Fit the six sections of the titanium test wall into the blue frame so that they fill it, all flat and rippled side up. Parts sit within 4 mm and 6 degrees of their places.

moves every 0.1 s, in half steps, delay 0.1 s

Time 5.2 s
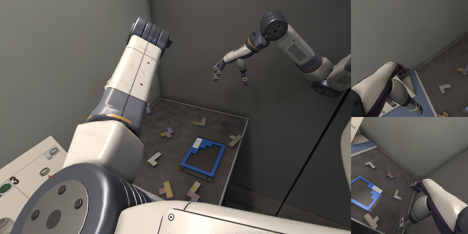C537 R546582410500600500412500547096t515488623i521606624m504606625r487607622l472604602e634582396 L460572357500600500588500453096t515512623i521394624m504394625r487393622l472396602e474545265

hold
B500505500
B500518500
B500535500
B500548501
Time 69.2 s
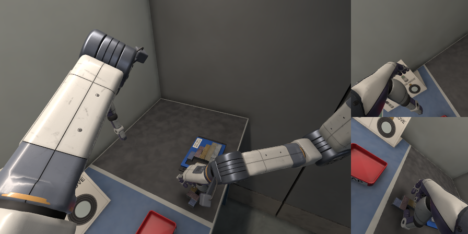C537 R503646331500600500420500560030t516516607i516578608m506543574r490540566l478539559e603607341 L447572333500600500589500453096t515512623i521394624m504394625r487393622l472396602e462544241

hold
hold
hold
R500508500500502500500
R499514498
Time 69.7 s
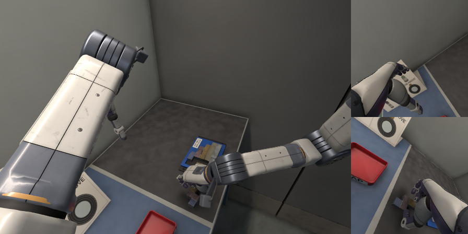C537 R503647331500600500420500560030t516516607i516578608m506543574r490540566l478539559e603607341 L447572333500600500589500453096t515512623i521394624m504394625r487393622l472396602e462544241

R500522497498502501500
R499522498
R500522500
R500516500
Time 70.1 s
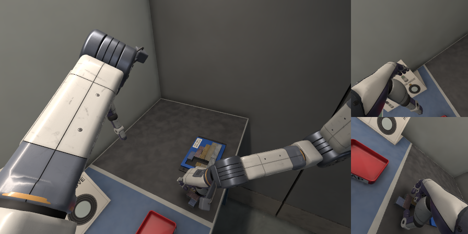C537 R503651331500600500421500561030t516516607i516578608m506543574r490540566l478539559e603608340 L447572333500600500589500453096t515512623i521394624m504394625r487393622l472396602e462544241

R500510500
R500506500
R500504500
hold
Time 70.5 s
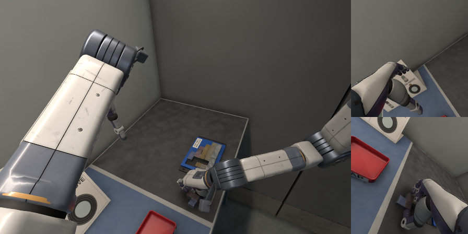C537 R503653331500600500421500561030t516516607i516578608m506543574r490540566l478539559e603608340 L447572333500600500589500453096t515512623i521394624m504394625r487393622l472396602e462544241

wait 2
Rt501504500i501495500
Rt501505499
Ri501495500
Rt500504500i500500499
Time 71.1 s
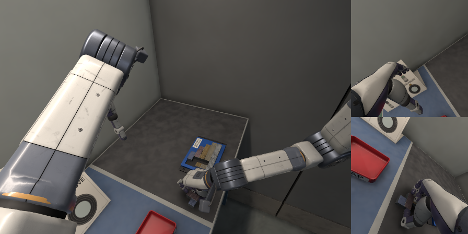C537 R503653331500600500421500561025t517519607i517575608m506543574r490540566l478539559e603608340 L447572333500600500589500453096t515512623i521394624m504394625r487393622l472396602e462544241

Rt500499500i500499499
Rt500502499i501495498m500500499r500500499l500500499
Rt500502499m500500498r500500498l500500498
Rm500500497
Rt500504500r500501498
Ri500495499m500500498r500501498l501500499
Rt500505499i500494499l501501498
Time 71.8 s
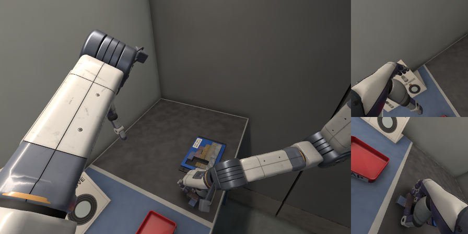C537 R503653331500600500421500561023t517520607i517574607m506543571r490541563l479539557e603608340 L447572333500600500589500453096t515512623i521394624m504394625r487393622l472396602e462544241

Rt500506499i501493499m500500498r500500498
R500498500t500507498i501492498
R500496500
R500488500t500509497i501491497m500500499l500500499
R500480500e495498511
R501470504500504500500t501511497i502489496r500501499
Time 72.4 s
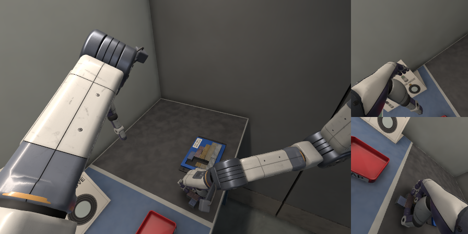C537 R503652331500600500421500561023t516520607i516573608m506543569r490541561l479540555e603608340 L447572333500600500589500453096t515512623i521394624m504394625r487393622l472396602e462544241

R502464513500512500500
R503460525500526500500t501512497i502488496m500501499r500501498l500500499
R504462537500542500500
R505472545500554500500t501513496i502487495m500501498
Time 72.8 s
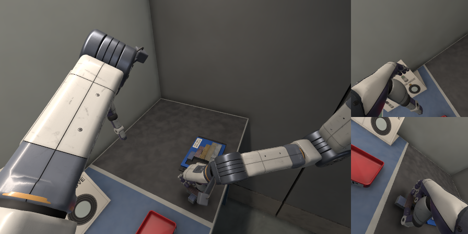C537 R503645334500600500427500569023t517520607i517573608m506544568r490542560l478540554e601608339 L447572333500600500589500453096t515512623i521394624m504394625r487393622l472396602e462545241

R506484554502564499500
R508494560502568499500t501515495i502486494l500501499
R508498563502570499500e457510467
R508500563502570499500t500516495i502485494m500500499r499500499e453506472
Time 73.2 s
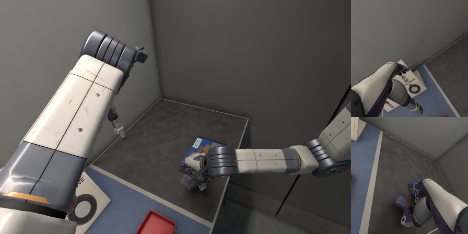C537 R505642344500600500460500592024t517520607i517573608m506545566r490542559l478541554e596611331 L447572333500600500589500453096t515512623i521394624m504394625r487393622l472396602e462545241

R506500564502572499500e447504474
R508500563500572500500t501517494i503483493m500500499r500501499l501500499e443502474
R506498561500570500500e440498481
R507498559502566499500t501518493i503482492m500500499r500501499
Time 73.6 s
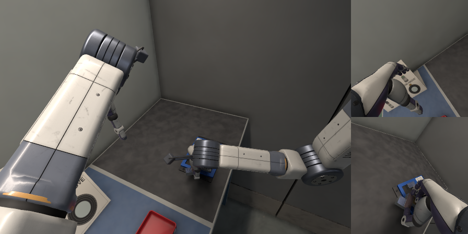C537 R506643356499600500506500600024t517520607i516573608m506545565r490542558l478541553e586611327 L447572333500600500589500453096t515512623i521394624m504394625r487393622l472396602e462545241

R505500553502560499500
R505504543502548499500t501520493i504481492m500500499r500500499l500500499
R505508531500536500500
R503510518500522500500t501521492i504480491m500500499r500500499
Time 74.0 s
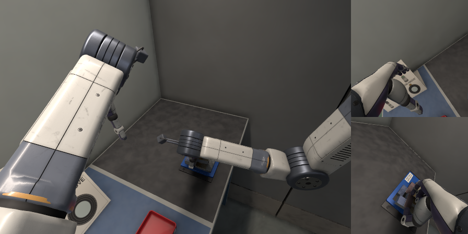C537 R507643365500600500541500591023t517520607i517573608m506545564r490543557l479541552e577610325 L447572333500600500589500453096t515512623i521394624m504394625r487393622l472396602e462544241

R501506509
hold
R500500500
R500500500
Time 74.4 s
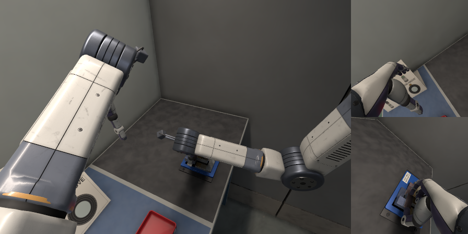C537 R507644367500600500547500588023t517520607i519573608m506545564r490543557l479541551e576610325 L447572333500600500589500453096t515512623i521394624m504394625r487393622l472396602e462544241

hold
hold
Rt501521492m500501499r500501499l501498502
hold
hold
Rl501499502
hold
Rl501499501
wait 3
R502502499500506497500
R502506499500510497500
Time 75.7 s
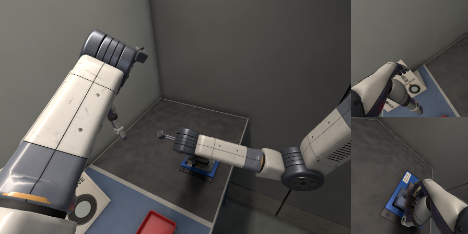C537 R507645367500600500547500588024t517520607i519573608m506546563r490543556l480538554e575610325 L447572333500600500589500453096t515512623i521394624m504394625r487393622l472396602e462544241

R502508499
R500508500500504500500
R500506500
R500506500
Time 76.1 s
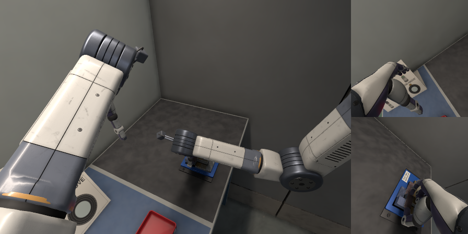C537 R508646367501600500551499586024t517520607i519573608m506546563r490543556l480538554e574610324 L447572333500600500589500453096t515512623i521394624m504394625r487393622l472396602e462544241

hold
R500502500
hold
hold
R500504500500502500500
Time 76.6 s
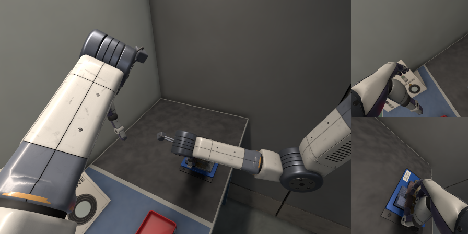C537 R508647367501600500551499586024t517520607i519573608m506546563r490543556l480538554e574610324 L447572333500600500589500453096t515512623i521394624m504394625r487393622l472396602e462544241

R500508500
R500508500
R500506500
R500506500
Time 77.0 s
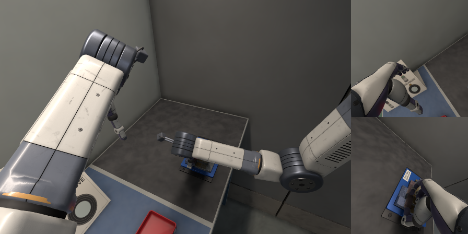C537 R508648367501600500552499586024t517520607i519573608m506546563r490543556l480538554e574610323 L447572333500600500589500453096t515512623i521394624m504394625r487393622l472396602e462544241

R500506500
hold
R500502500
hold
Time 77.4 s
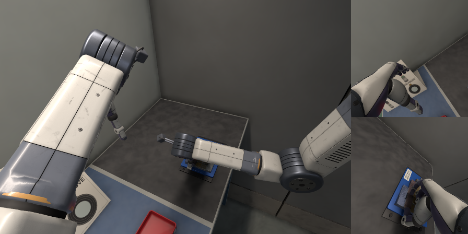C537 R508649367501600500552499586024t517520607i519573608m506546563r490543556l480538554e574610323 L447572333500600500589500453096t515512623i521394624m504394625r487393622l472396602e462544241

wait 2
Rt501516495i501484494l500500501
Rt500506498i500494498l500500501
Rt500499500i500501500l501500500
Rt500497500i500504500l500500499
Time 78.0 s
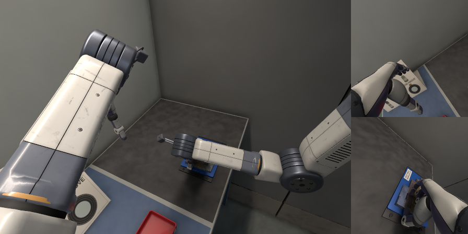C537 R508650367501600500552499586024t516520607i518573609m506546563r490543556l479538555e574610323 L447572333500600500589500453096t515512623i521394624m504394625r487393622l472396602e462544241

Rt498495501i500506500
Rt499496500i499505500m500499504r500499502l500500501
Ri498502499m500499506r500498506
Rr500499504l500501504
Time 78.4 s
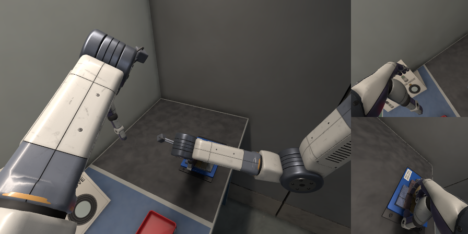C537 R508650367501600500552499586030t515516608i518578608m506545566r490542558l479538555e574610323 L447572333500600500589500453096t515512623i521394624m504394625r487393622l472396602e462544241

Rm500500506r500498506
R502494499t500500499i499500500m500499505r500499505
R502488499m500499505r500498503l500500502
R500478500r500500502
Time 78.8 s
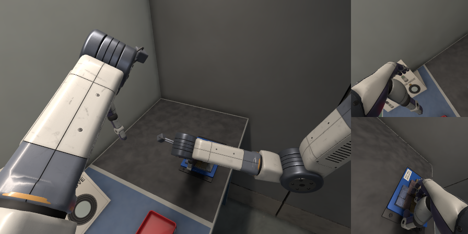C537 R508649367501600500552499586030t516516607i516578608m506544573r490540565l479539558e574610323 L447572333500600500589500453096t515512623i521394624m504394625r487393622l472396602e462544241

R500470500r500500501
R500468500
R500474500
R500486500
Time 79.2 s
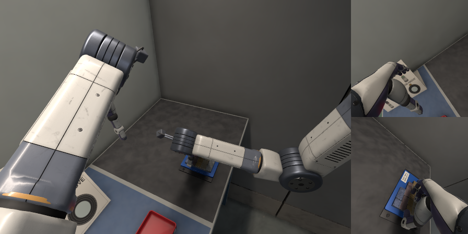C537 R508643367501600500552499586029t516516607i516578608m506543574r490540565l478539559e574609324 L447572333500600500589500453096t515512623i521394624m504394625r487393622l472396602e462544241

hold
hold
hold
R505486511t500495508i499509513e503500515
R513470525t500488516i499514518
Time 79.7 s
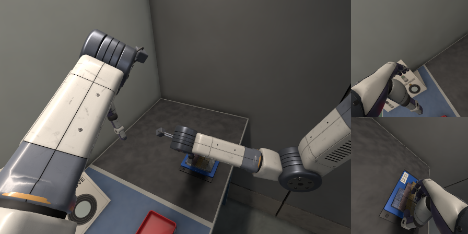C537 R508642367501600500552499586031t516515608i515580611m506543574r490540565l478539559e574609324 L447572333500600500589500453096t515512623i521394624m504394625r487393622l472396602e462545241

R523444547t498486516e501498519
R533426560t499490509i500507505e492498499
R538412568t502495503e478496489
R538410568t502497501e469494490
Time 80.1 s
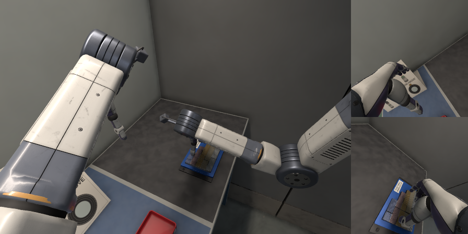C537 R513630378501600500552500586052t515501624i515594625m506543574r490540565l478539559e573609326 L447572333500600500588500453096t515512623i521394624m504394625r487393622l472396602e462545241

R531424559e469492497
R525444546t498499500e474492501
R514470527
R506486513
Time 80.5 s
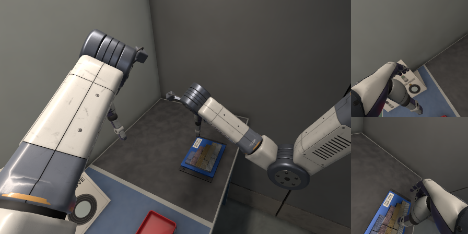C537 R518618387501600500552500586054t515500625i515594625m506543574r490540565l478539559e568608326 L447572333500600500589500453096t515512623i521394624m504394625r487393622l472396602e462545241

hold
hold
hold
hold
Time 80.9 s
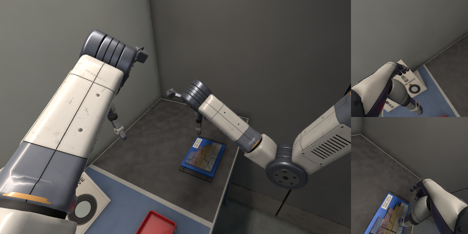C537 R518618387501600500552499586054t515500625i515594625m506543574r490540565l478539559e568608326 L447572333500600500589500453096t515512623i521394624m504394625r487393622l472396602e462545241

hold
hold
hold
hold
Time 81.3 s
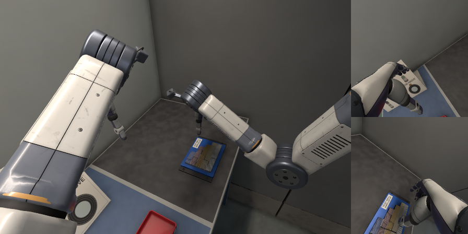C537 R518618387501600500552499586054t515500625i515594625m506543574r490540565l478539559e568608326 L447572333500600500589500453096t515512623i521394624m504394625r487393622l472396602e462545241

hold
hold
hold
hold
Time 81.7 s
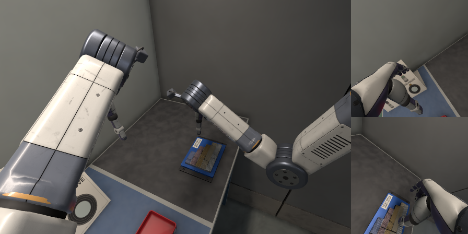C537 R518618387501600500552499586054t515500625i515594625m506543574r490540565l478539559e568608326 L447572333500600500589500453096t515512623i521394624m504394625r487393622l472396602e462545241

done
